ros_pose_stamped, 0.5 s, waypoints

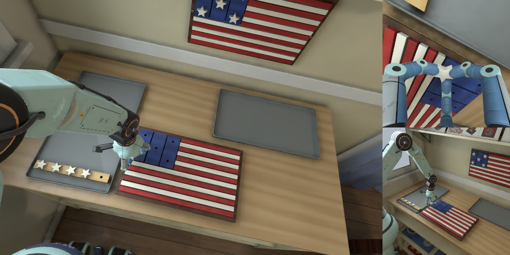R 410 -141 896, -1 1 -100, 100 -8 -1, 18, tips 0 -21 132, 11 8 132, -14 9 132. Base. Camera 160 -308 1647, 47 -3 -88, 14 -99 10
pose: {position: {x: 0.4101, y: -0.1410, z: 0.8962}, orientation: {x: -0.736, y: -0.677, z: -0.001, w: 0.005}}
gripper: {position: 0.0175}
thumb: {thumb_x: 0.0000, thumb_y: -0.0209, thumb_z: 0.1324}
index: {index_x: 0.0107, index_y: 0.0076, index_z: 0.1319}
middle: {middle_x: -0.0139, middle_y: 0.0085, middle_z: 0.1320}
base: {forward: 0.0000, left: 0.0000, turn_left: 0.000}

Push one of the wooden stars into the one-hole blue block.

pose: {position: {x: 0.4587, y: -0.1999, z: 0.8962}, orientation: {x: -0.732, y: -0.682, z: 0.001, w: 0.000}}
gripper: {position: 0.0032}
thumb: {thumb_x: 0.0000, thumb_y: -0.0162, thumb_z: 0.1303}
index: {index_x: 0.0095, index_y: 0.0025, index_z: 0.1298}
middle: {middle_x: -0.0143, middle_y: 0.0072, middle_z: 0.1320}
base: {forward: 0.0003, left: 0.0005, turn_left: 0.000}
